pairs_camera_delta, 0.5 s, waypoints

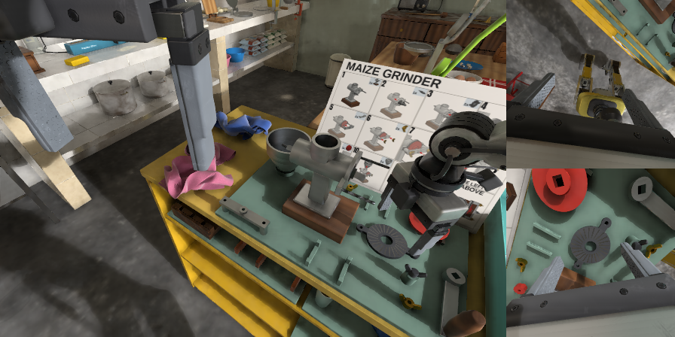R 288 112 468, 1 74 68, 17 66 -73, 94. L -95 -21 174, 0 74 67, 98 12 -13, 110. Base. Camera 470, 0 -74 -67

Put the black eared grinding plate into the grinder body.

R: position x=-4 y=+35 z=+34 rotation rx=-0.3 ry=+2.2 rz=+2.4 | L: position x=+0 y=+0 z=+0 | base forward=+0 left=+0 turn_left=+0.0
